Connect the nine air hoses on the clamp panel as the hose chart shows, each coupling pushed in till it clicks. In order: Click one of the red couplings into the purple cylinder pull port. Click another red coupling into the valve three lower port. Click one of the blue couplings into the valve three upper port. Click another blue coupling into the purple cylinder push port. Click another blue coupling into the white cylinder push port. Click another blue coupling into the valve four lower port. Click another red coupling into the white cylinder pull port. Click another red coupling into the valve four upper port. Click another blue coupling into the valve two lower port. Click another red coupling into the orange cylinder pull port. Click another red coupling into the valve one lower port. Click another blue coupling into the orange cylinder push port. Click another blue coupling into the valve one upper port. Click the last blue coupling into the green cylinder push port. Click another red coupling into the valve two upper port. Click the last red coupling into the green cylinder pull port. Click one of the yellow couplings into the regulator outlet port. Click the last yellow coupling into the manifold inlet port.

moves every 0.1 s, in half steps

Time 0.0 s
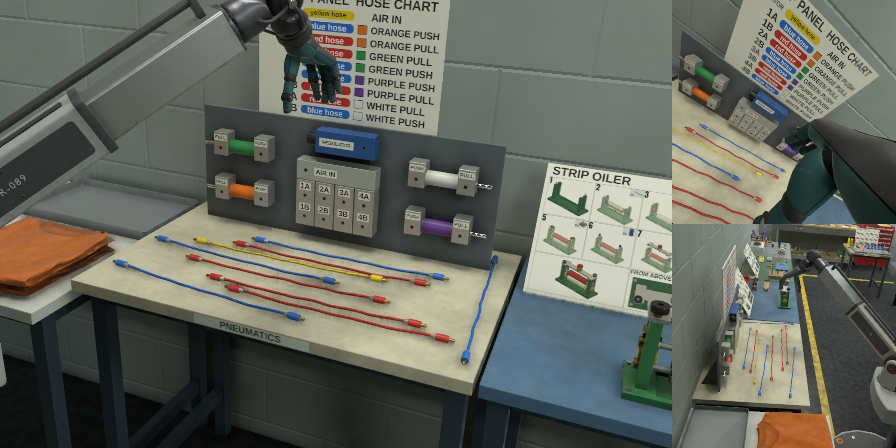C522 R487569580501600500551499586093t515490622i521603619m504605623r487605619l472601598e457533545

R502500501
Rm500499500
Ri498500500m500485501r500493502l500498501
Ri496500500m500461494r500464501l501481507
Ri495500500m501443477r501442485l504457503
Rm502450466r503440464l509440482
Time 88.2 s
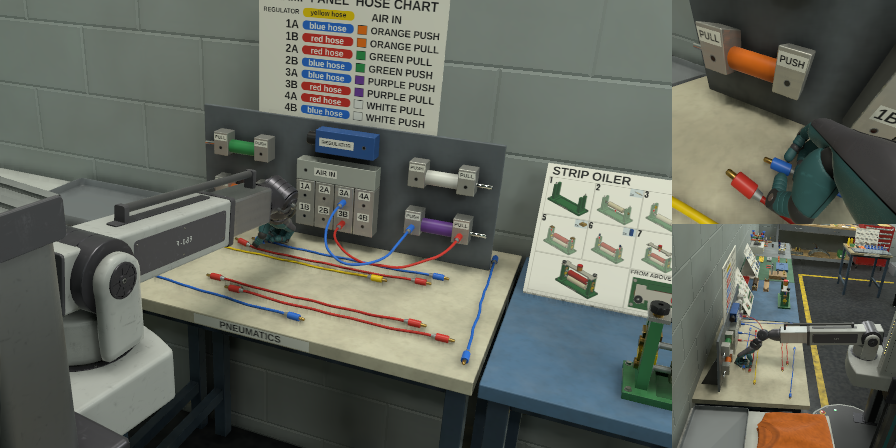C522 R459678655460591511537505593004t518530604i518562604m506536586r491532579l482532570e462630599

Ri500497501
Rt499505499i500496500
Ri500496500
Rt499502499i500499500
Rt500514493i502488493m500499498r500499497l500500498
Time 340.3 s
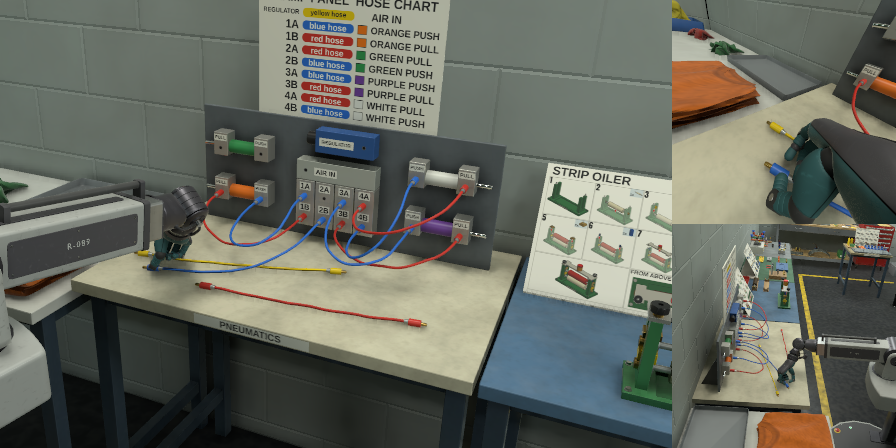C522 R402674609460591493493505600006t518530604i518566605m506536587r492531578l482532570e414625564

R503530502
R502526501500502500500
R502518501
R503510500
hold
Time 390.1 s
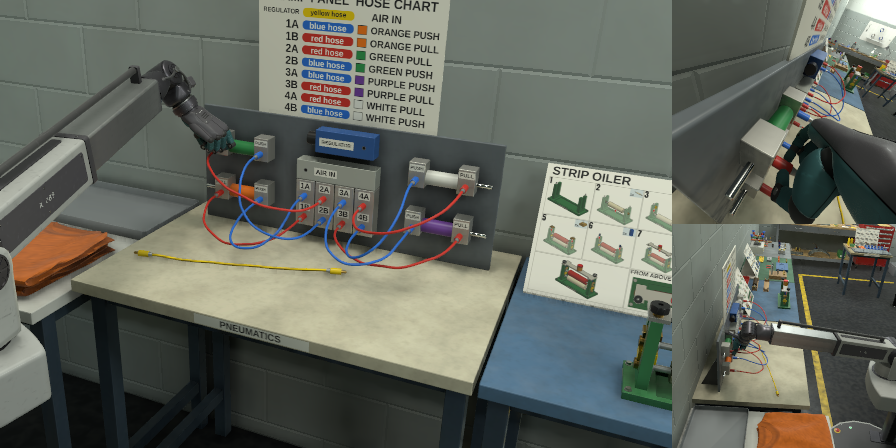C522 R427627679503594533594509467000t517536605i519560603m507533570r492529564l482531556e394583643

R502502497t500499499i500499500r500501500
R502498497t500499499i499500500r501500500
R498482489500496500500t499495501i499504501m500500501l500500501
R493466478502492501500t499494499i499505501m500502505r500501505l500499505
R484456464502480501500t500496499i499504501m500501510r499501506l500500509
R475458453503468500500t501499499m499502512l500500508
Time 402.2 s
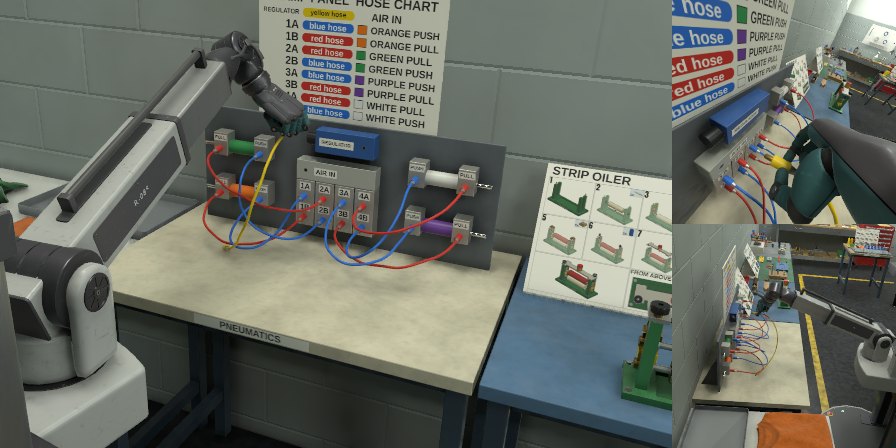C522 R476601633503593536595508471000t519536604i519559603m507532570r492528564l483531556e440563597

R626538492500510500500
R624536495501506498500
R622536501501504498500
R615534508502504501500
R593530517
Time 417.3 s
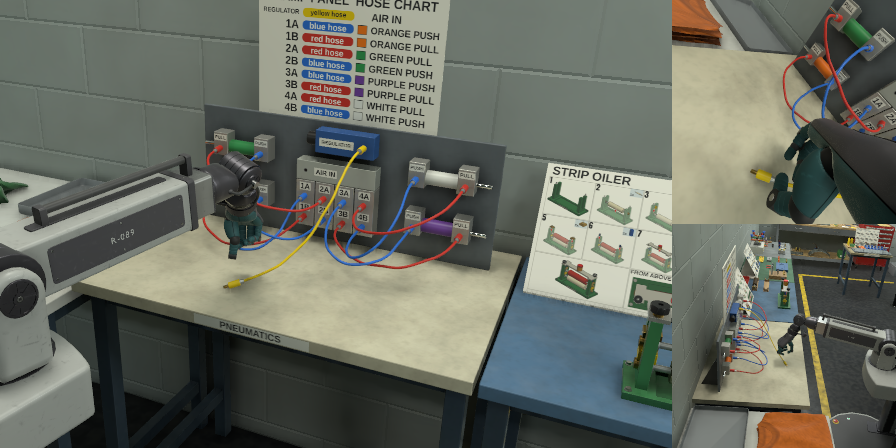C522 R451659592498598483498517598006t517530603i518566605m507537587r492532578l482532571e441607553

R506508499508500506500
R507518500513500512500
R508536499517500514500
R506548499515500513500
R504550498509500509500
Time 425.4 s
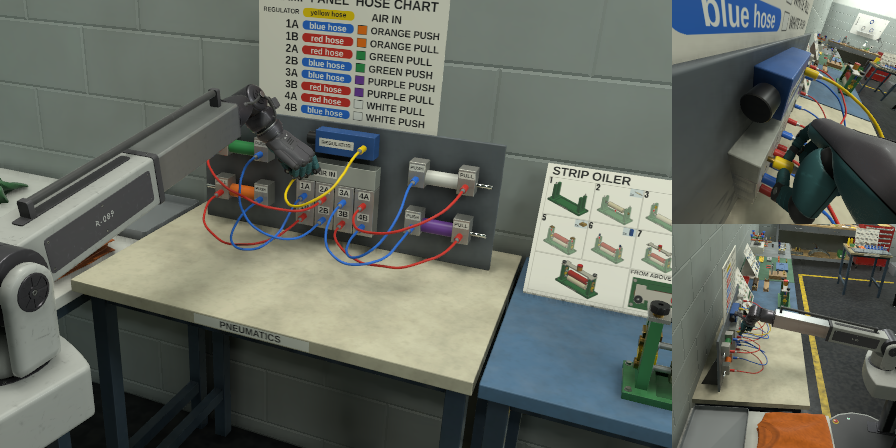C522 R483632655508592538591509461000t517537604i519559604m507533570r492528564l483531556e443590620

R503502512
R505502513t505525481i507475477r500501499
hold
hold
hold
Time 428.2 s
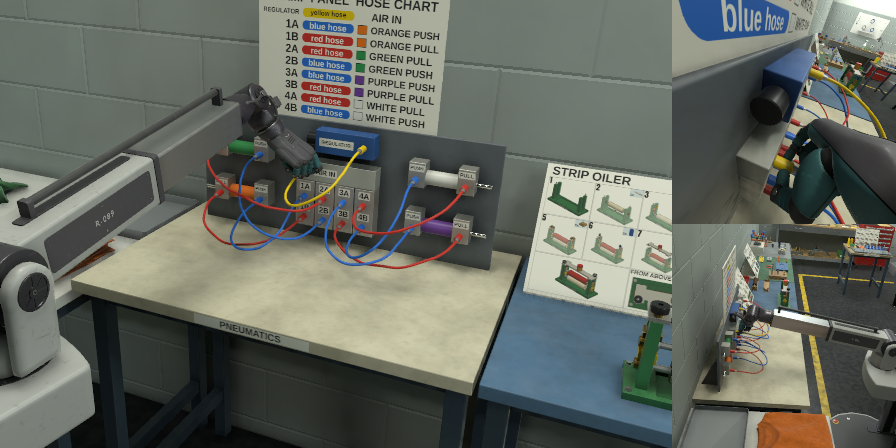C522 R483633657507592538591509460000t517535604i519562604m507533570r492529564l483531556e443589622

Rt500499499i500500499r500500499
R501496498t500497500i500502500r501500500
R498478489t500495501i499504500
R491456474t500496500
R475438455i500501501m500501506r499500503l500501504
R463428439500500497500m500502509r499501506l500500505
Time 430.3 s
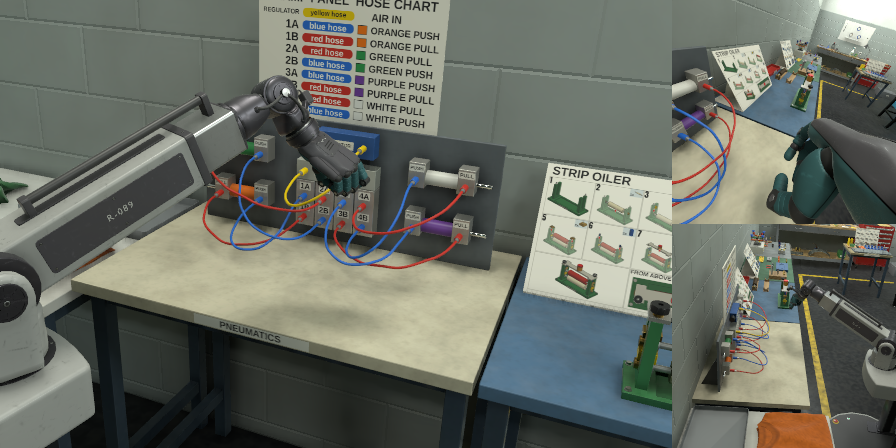C522 R508609564511592537592505460006t517530604i518565605m506536587r492532578l482532570e458573538

R558498384
R556498383497500498500
R554496386497498498500
R553496385
R549496383497498498500
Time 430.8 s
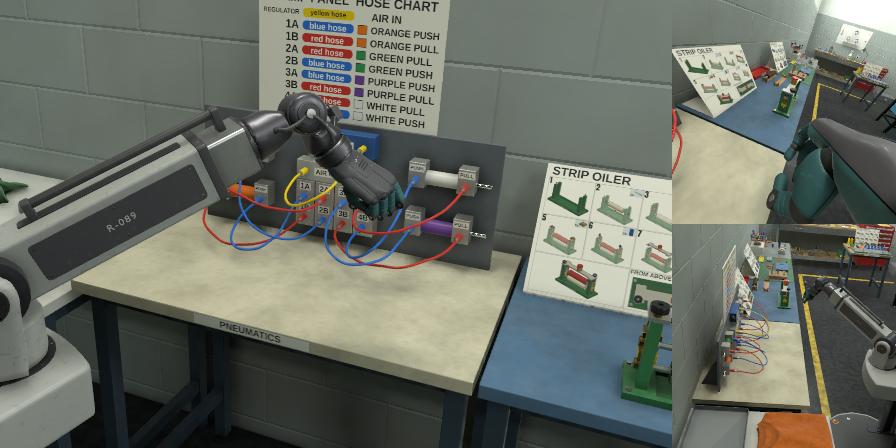C522 R522608533512593536592503461006t517530604i518565605m506536587r492532578l482532570e468573513

R544496387497498498500
R538496395495498497500
R530498413
R521500439
R512502469
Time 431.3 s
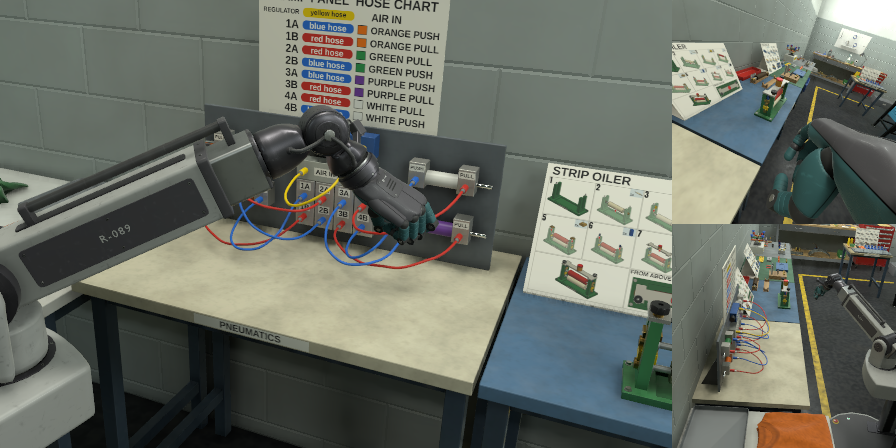C522 R531607508513593534593500463006t517530604i518565605m506536587r492532578l482532570e475572493

R504502491
hold
hold
hold
hold
R501500506
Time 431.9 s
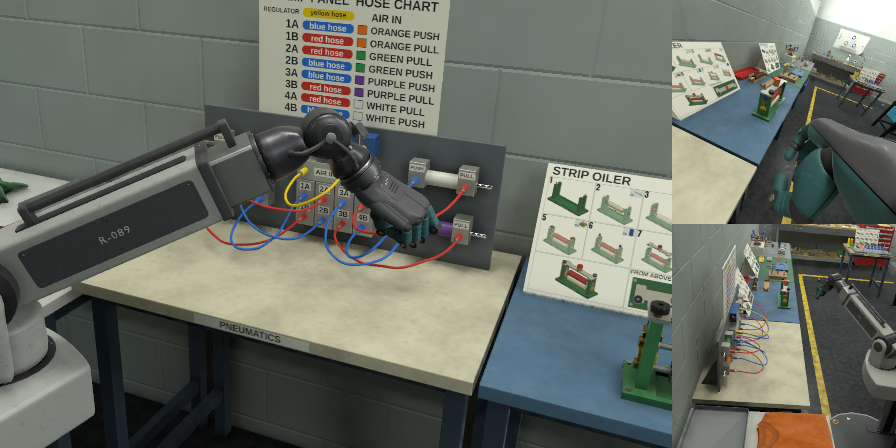C522 R532608506514593534593500462006t517530604i518565605m506536587r492532578l482532570e475573492

hold
hold
hold
hold
hold
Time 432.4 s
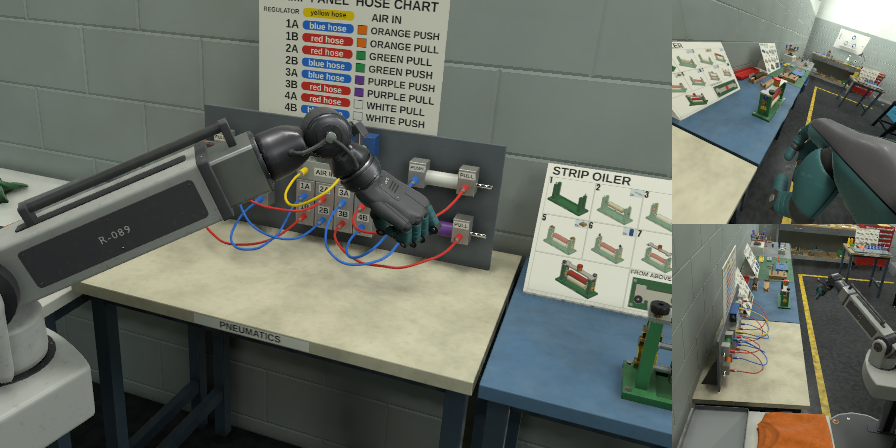C522 R532608507514593534593500462006t517530604i518565605m506536587r492532578l482532570e475572492

hold
hold
hold
hold
hold
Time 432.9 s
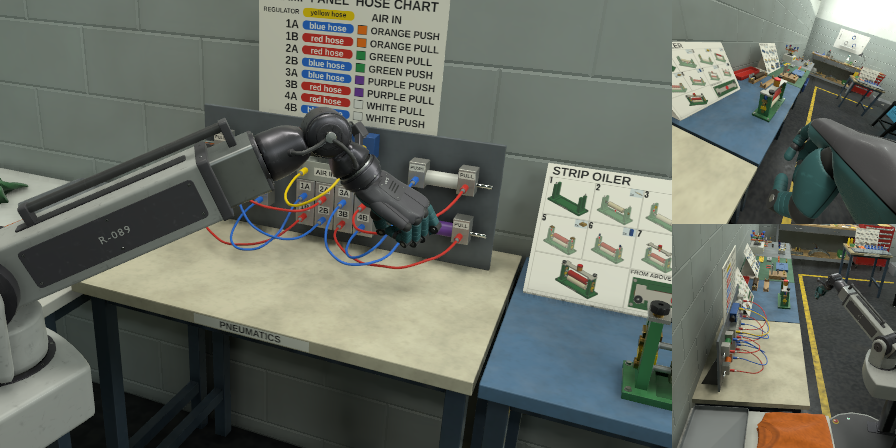C522 R532608507514593534593500462006t517530604i518565605m506536587r492532578l482532570e475572492

done
